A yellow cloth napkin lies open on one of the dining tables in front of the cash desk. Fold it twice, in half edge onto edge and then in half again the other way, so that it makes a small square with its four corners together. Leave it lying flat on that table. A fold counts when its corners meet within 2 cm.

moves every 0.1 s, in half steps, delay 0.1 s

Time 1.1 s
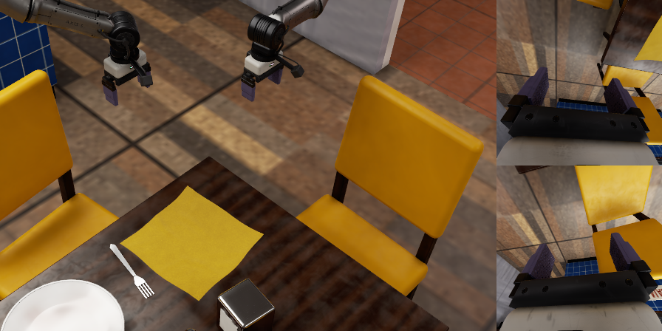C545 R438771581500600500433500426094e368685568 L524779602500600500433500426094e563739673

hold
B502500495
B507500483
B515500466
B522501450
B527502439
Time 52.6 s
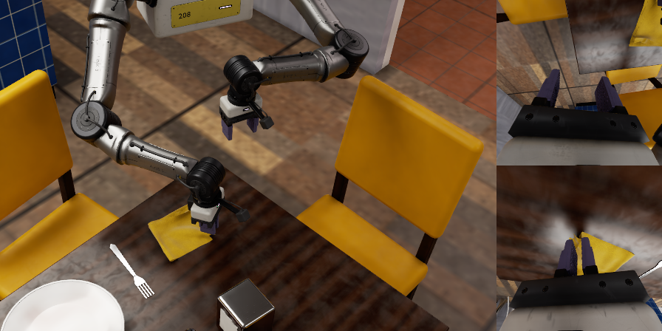C545 R494827519506600498457501410017e421782562 L510788569501600501412501453060e578755613

R506504507504592501500
R506504507504594501503
R506506507504594501500
R505504505502594501503
R506504507502594501500
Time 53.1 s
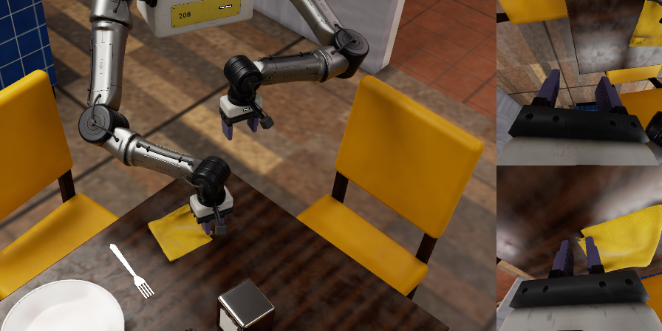C545 R496828521503600498404502473026e426788566 L510788569501600501412501453060e578755613

R506504507504594501503
R506506507504594501500e520518513
R505504505502590501500
R505502505502572501500
R503504505502552501500
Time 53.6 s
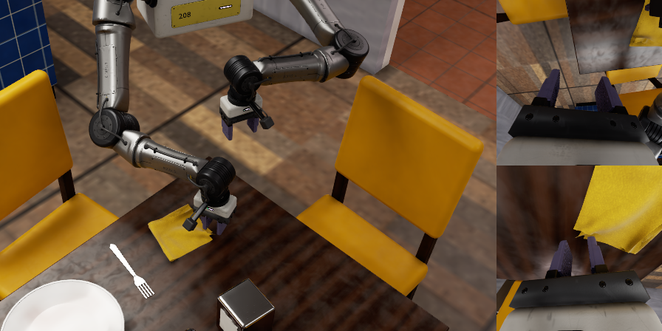C545 R497829522501600500416501554029e431793570 L510788569501600501412501453060e578755613

R502512501500528500500
R500520500500508500500
R498516501
hold
R500500500
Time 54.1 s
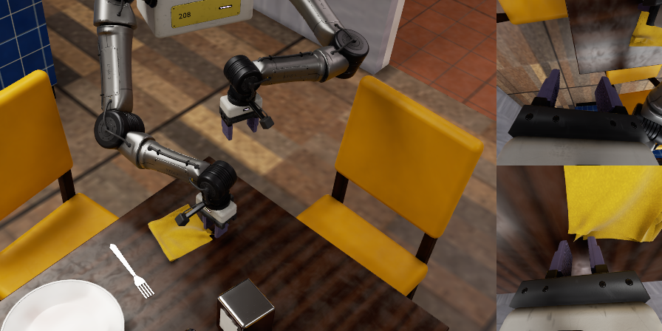C545 R497832523500600500426500568029e432794572 L510788569501600501412501453060e578755613

hold
hold
R502504499
R502510499
R502514501
R502512501
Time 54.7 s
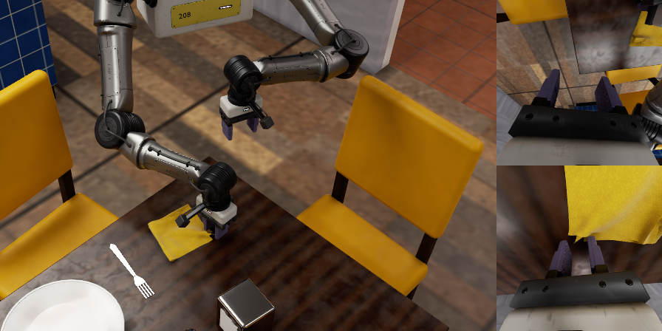C545 R498834523500600500426500567029e433795572 L510788569501600501412501453060e578755613

hold
R499502498
R499500498500500500492
hold
R500500500
hold
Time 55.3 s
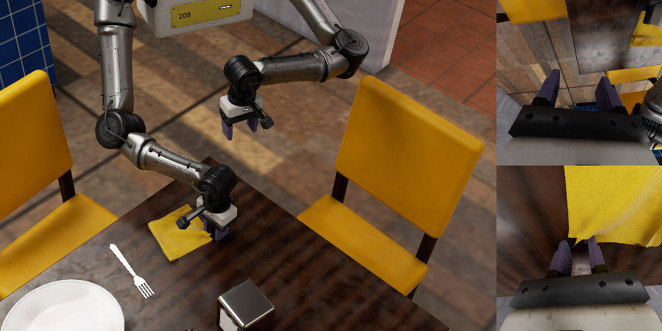C545 R498835523500600500426500567029e433795572 L510788569501600501412501453060e578755613

hold
hold
R500500500500500500492
hold
R500500500500500500493
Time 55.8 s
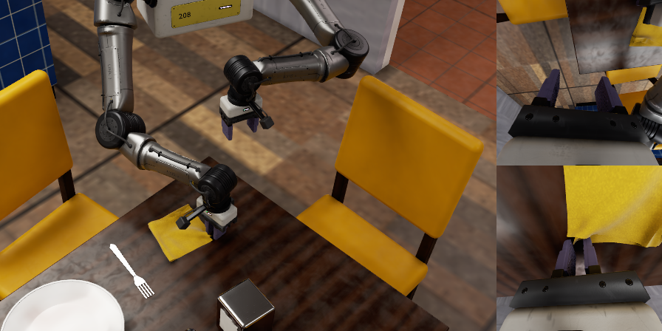C545 R498835523500600500426500567013e433795572 L510788569501600501412501453060e578755613

R500500500500500500493
hold
R500500500500500500495
hold
hold
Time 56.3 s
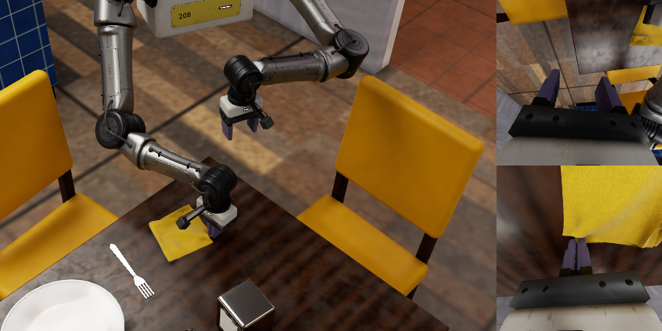C545 R498835523500600500426500567001e433795572 L510788569501600501412501453060e578755613

hold
R500498500
R501492502
R501478504
R502470506
R501478504
hold
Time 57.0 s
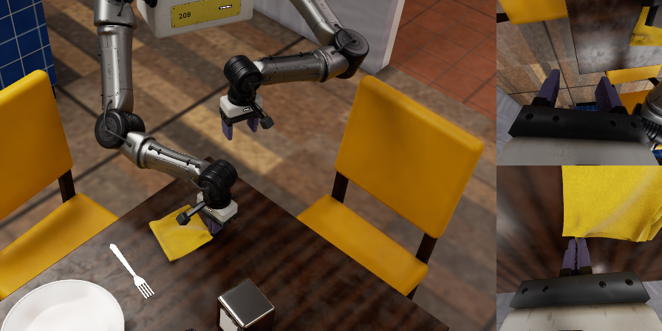C545 R498830524500600500426500567001e433794571 L510788569501600501412501453060e578755613

hold
hold
R506502509500496500500
R513504519500492500500
R522504534500486500500
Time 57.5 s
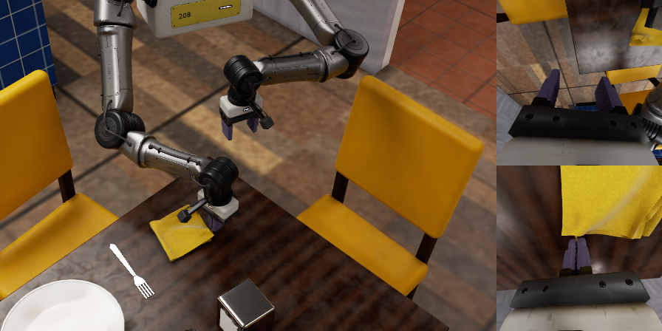C545 R499830526500600500424500565001e433795572 L510788569501600501412501453060e578755613

R524500541500482500500
R521492540500478500500
R512480530500472500500
R497456513501456502500e484478479
R478432494500442500500e463452456
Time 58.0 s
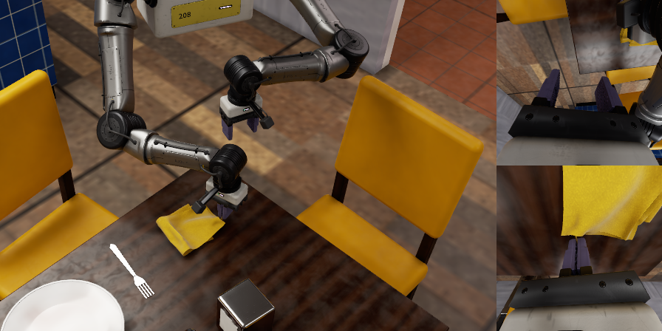C545 R503826534500600500410500544001e432795572 L510788569501600501412501453060e578755613

R457420472500428500500e443426441
R441422458500420500500e432412440
R429436445502416499500e432422454
R423454438502416499500e436438470
R420476435501418502500
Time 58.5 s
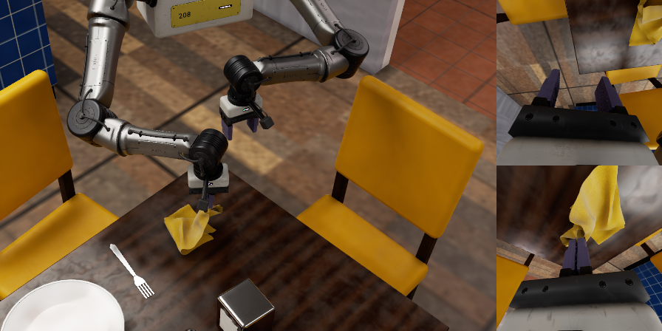C545 R488808523500600500404500473001e416776559 L510788569501600501412501453060e578755613

R422490434500424500500
R432504442500432500500
R448510454500442500500
R472510474500466500500
R492504492500488500500
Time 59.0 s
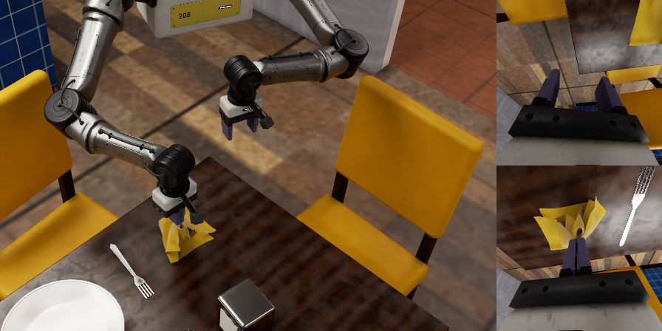C545 R472808509500600500432500427001e407769558 L510788569501600501412501453060e578755613

hold
hold
hold
hold
hold
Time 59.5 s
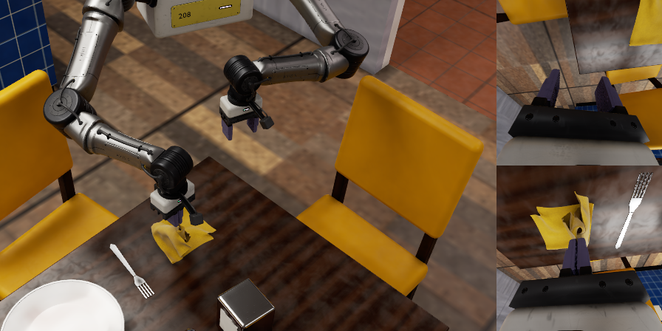C545 R472808509500600500432500426001e407769558 L510788569501600501412501453060e578755613

hold
hold
hold
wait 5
R492504492500494500500 L495506491500510500497
R483510484500488500500 L490512480500520500500
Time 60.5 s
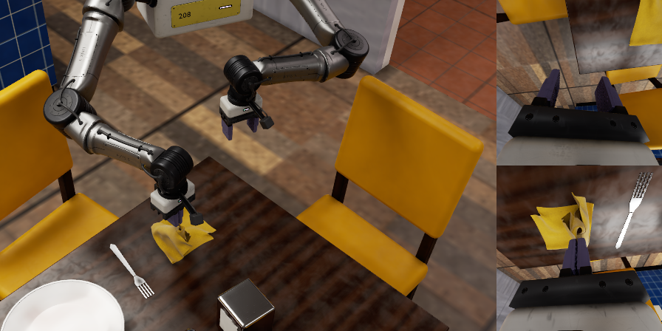C545 R472809509500600500434500425001e407769558 L510789568501600501410501455060e577755612

R474514474498484501500 L485520467498530501500
R469516469498480501500 L483524459499536502500
R468518465500478500500 L480530458501540502494
R468516467500480500500 L480532458500542500491
R474512474500484500500 L480536458498542501500
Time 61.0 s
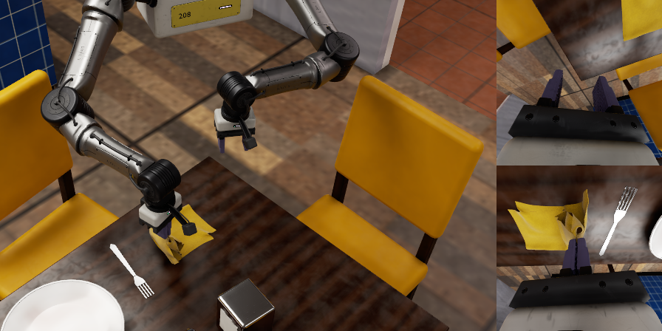C545 R464813501500600500448500415001e405768557 L505796558500600501401500487048e569755608

R483510482500488500500 L480538458498540501497
R493506489 L483544459500540500500
R499502496498498501500 L481548460500540500497
R500498500 L480554458500540500500
L480556458498540501497
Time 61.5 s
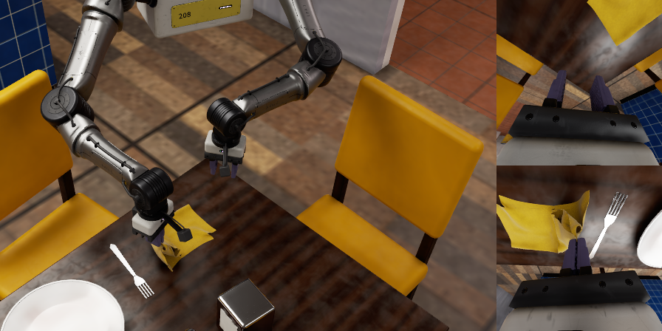C545 R462814498500600499453499412001e405768557 L500808547500600501403500525042e557758605

L480560458498540501500
L480564458498540501496
L480568458498540501500
L481566460498540501500
L483554467500532500500
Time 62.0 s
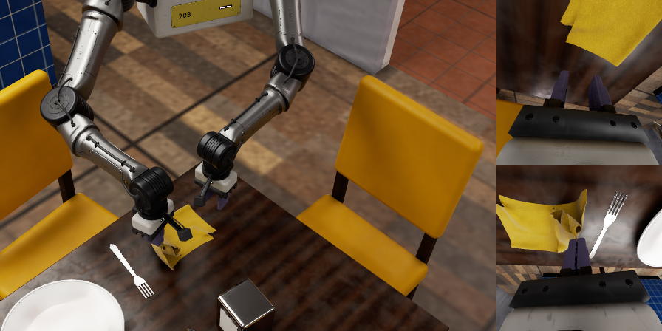C545 R462814498500600499452499412001e405768557 L495825535500600501419499558035e538763603

L487538476500522500500
L495520489
hold
hold
L501500498
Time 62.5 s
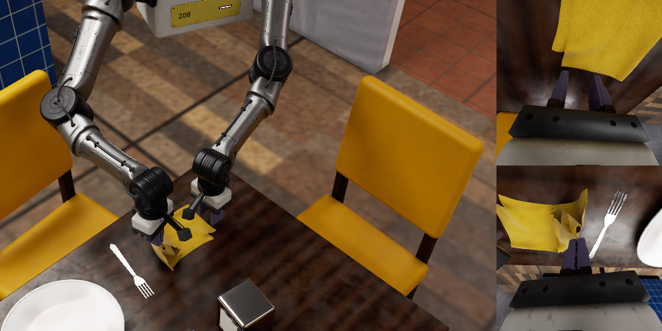C545 R462814498500600499452499412001e405768557 L494830532500600501425499566035e529764603

L499500498
hold
hold
hold
L500500500500502500500
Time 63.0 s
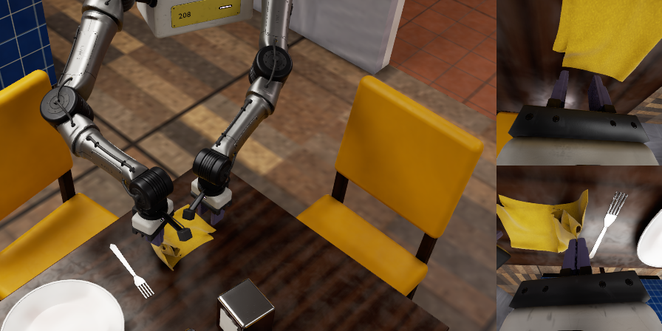C545 R462814498500600499452499412001e405768557 L494830532500600501425499566035e529764603

hold
hold
L496516501498500501500
L492530502
L492530502
